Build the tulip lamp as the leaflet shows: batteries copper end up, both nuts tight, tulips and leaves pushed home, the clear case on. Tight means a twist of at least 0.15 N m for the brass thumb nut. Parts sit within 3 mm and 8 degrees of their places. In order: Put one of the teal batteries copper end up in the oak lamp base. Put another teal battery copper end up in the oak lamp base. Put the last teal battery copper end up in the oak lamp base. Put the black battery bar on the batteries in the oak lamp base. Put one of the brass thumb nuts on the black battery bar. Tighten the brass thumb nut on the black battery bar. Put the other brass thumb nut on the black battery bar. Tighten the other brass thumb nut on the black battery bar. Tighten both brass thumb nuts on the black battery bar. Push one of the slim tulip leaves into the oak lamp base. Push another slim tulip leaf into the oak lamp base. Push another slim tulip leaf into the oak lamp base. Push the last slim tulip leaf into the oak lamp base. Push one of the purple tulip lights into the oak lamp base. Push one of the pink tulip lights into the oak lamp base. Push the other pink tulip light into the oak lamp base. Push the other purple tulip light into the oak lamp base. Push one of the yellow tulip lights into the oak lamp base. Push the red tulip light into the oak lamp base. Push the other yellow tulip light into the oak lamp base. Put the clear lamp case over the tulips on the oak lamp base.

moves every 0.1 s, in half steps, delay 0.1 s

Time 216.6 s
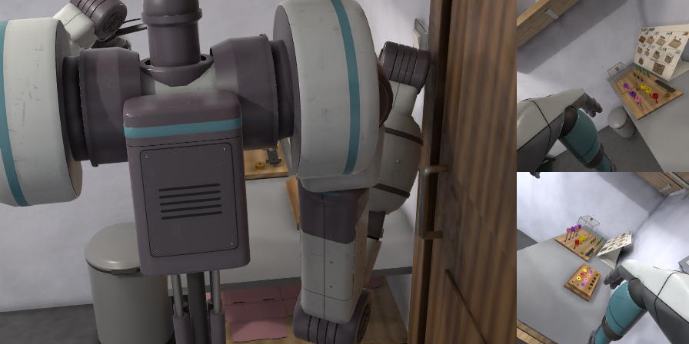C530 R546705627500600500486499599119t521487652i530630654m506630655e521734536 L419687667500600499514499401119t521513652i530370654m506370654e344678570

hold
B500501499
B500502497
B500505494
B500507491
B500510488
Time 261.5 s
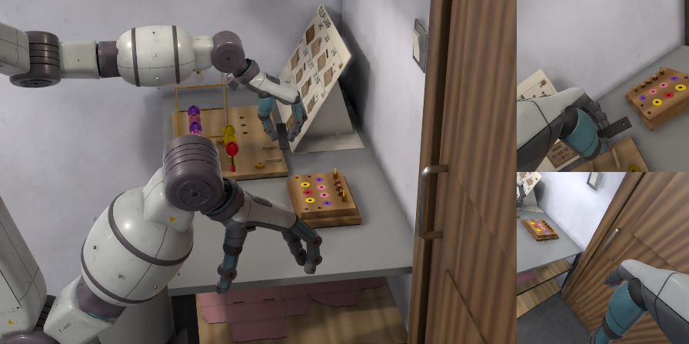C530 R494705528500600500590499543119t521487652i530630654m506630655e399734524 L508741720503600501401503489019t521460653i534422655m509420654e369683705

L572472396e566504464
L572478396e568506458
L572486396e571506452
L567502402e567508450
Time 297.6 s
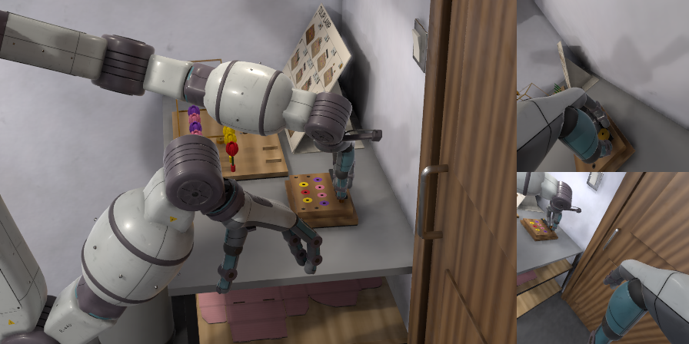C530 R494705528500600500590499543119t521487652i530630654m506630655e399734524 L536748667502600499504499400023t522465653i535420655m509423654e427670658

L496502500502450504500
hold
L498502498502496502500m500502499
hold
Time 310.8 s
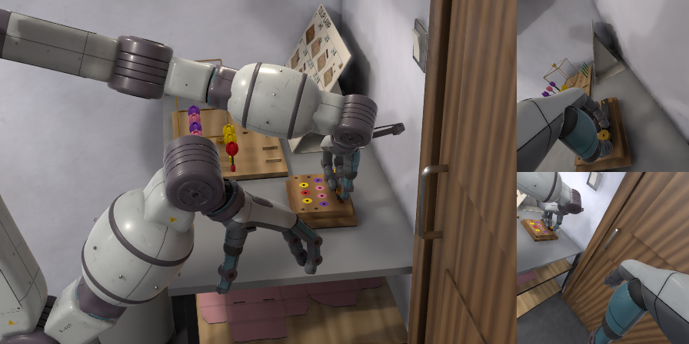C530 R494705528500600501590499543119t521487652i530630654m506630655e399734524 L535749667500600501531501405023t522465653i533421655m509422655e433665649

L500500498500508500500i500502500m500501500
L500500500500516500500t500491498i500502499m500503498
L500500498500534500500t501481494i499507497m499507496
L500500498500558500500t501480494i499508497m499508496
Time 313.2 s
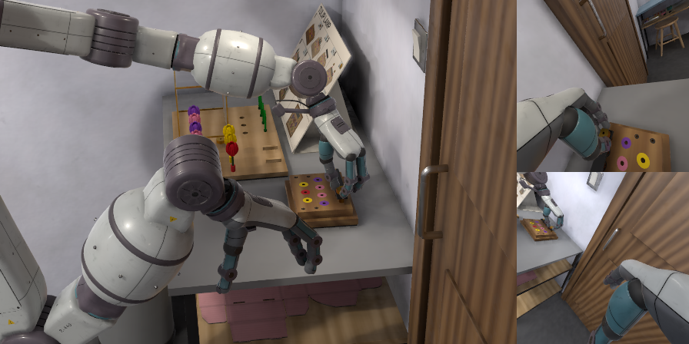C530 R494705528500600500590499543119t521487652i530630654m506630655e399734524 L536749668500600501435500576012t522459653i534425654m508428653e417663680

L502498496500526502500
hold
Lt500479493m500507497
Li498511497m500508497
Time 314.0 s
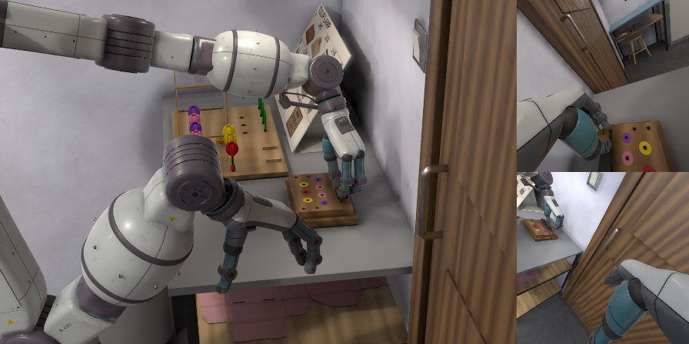C530 R494705528500600501590499543119t521487652i530630654m506630655e399734524 L536749668499600500449499586013t521461653i534426654m509428653e423662673

Lt500484495m500505498
Lt500483495i498508497
hold
Lt500486496i498507498m500504498
L502496496500498498500t500495498i500502499m500502499
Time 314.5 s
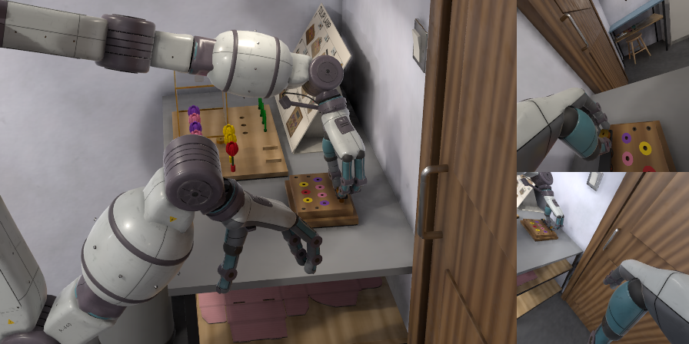C530 R494705528500600500590499543119t521487652i530630654m506630655e399734524 L537749668499600501449499586013t521461653i534426654m509428653e423662673

L500496496500496498500t500501500i501500500m500499500
L500494498500488500500i500499500
L500492500500480500500m500499500
L498494502500462500500t500500499i500498500m500499500
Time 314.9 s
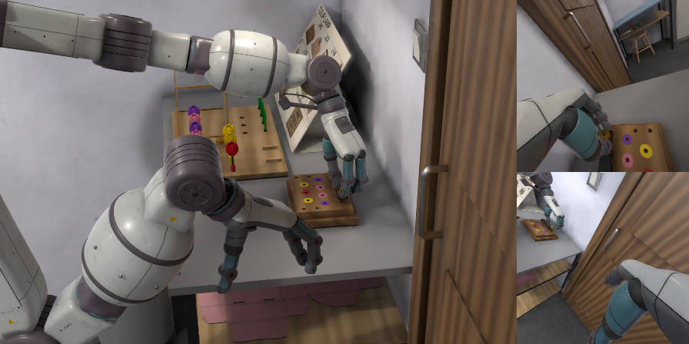C530 R494705528500600501590499543119t521487652i530630654m506630655e399734525 L537748667499600501442499581017t521464653i534425654m509427653e419662678

L494498503500442500500t500501500i500497500m500497500
L494500501498436498500t500503500i500496500m500496500e439492577
L496500498498440496500t500502500
L496500498498444498500i500499500
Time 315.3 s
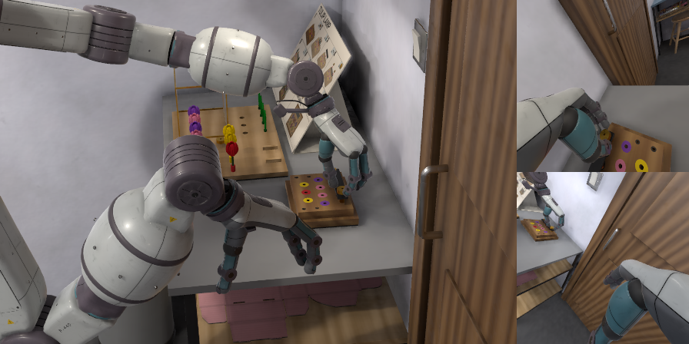C530 R493705528500600501590499543119t521487652i530630654m506630655e399734525 L536747667499600501413498550023t521465653i534421654m509423653e408661692

L496500496498446498500
L496500498500448498500e482490524
L496502498500448498500
L496502500500448500500
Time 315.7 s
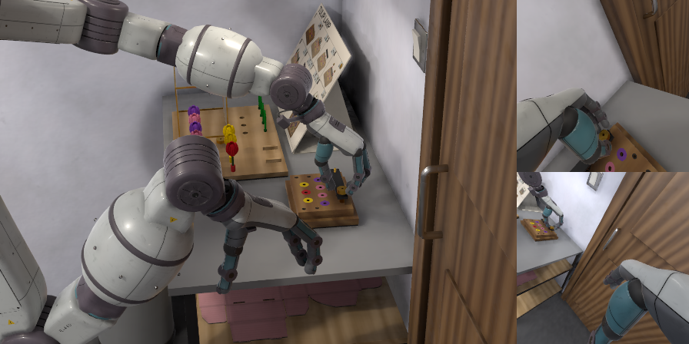C530 R494705528500600501590500543119t521487652i530630654m506630655e399734524 L536747667499600500401499514023t521465653i534421654m509422654e405658697

L496500500500448500500
L496502500502442500500e503510492
L498502498502430500500
L498502496502420500500m500503499
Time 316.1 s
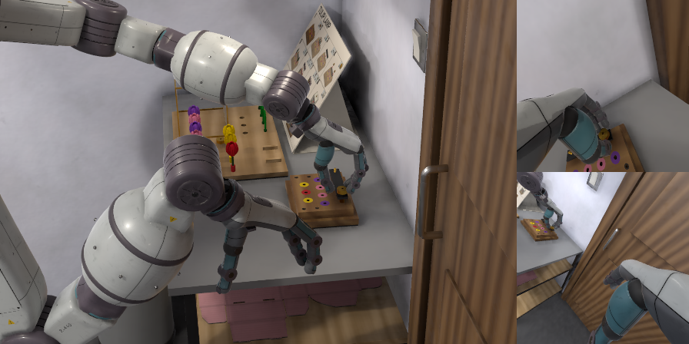C530 R494705528500600500590499543119t521487652i530630654m506630655e399734524 L535747667500600500404500471024t521465653i534421654m509421654e405660695

L498504496502410500500m500504499e535526449
L498504496502400500500
L500506496504392502500m499505499e564522409
L499510494504390504500
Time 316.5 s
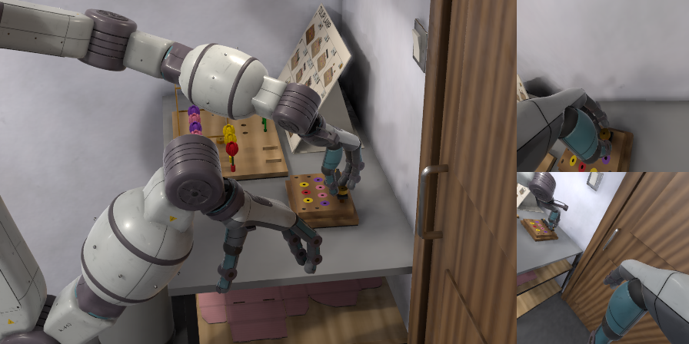C530 R493705528500600500590500543119t521487652i530630654m506630655e399734524 L535747666501600499446500416023t521465653i534421654m509422654e414666683

L501508494504396504500
L502506498502400502500m500503499e576500368
L500508498502412502500
L498504498502430504500
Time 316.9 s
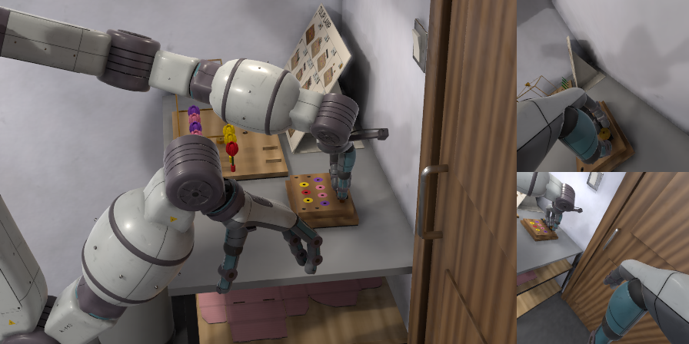C530 R494705528500600500590499543119t521487652i530630654m506630655e399734524 L536748666502600499514499401023t521465653i534420654m509424653e428667658

L496504500502444504500m500501499
L496500500502456502500
L496500498502476502500m501500499
Lm501500500
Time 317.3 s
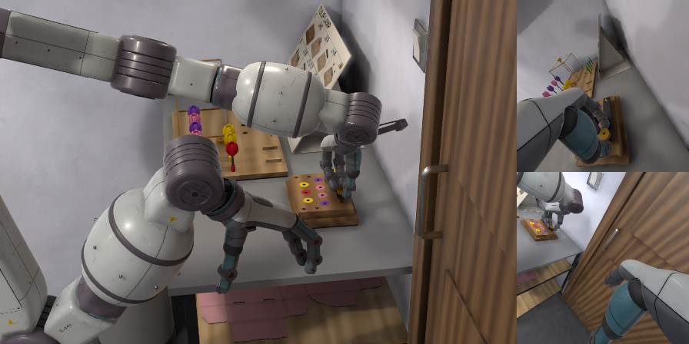C530 R494705528500600500590499543119t521487652i530630654m506630655e399734524 L536748666501600500543500410022t521465653i534421654m509425652e436662640

L498502500502500502500
Lm500499501
hold
L500500500t500498500i500502500m500500501
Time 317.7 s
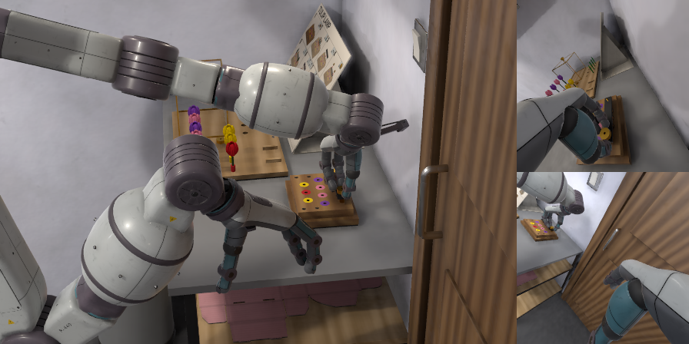C530 R494705528500600500590499543119t521487652i530630654m506630655e399734525 L535748666500600501543501410022t521465653i534421654m509424653e437662639

L502500502500504500500t500496500i500504500m500502501
L502500504500506500500i500504500m500503501
L500502504500508500500t500496501i499500500e494500520
L502500502500516500500t500498500i499501500m499500500e488502539
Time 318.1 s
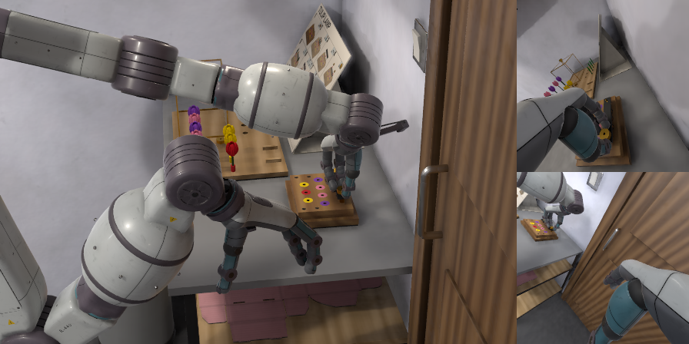C530 R493705528500600501590499543119t521487652i530630654m506630655e399734524 L536748667500600501540501408018t521463653i534423655m509426654e436662641

L502500498500532500500t502485496i499507498m499505498
L500504498500552502500t503474490i498514495m499511494e456518605
L498502498498572502500t503474490i498515495m499513494
L496500496498586500500t503475491i498516495m499513494
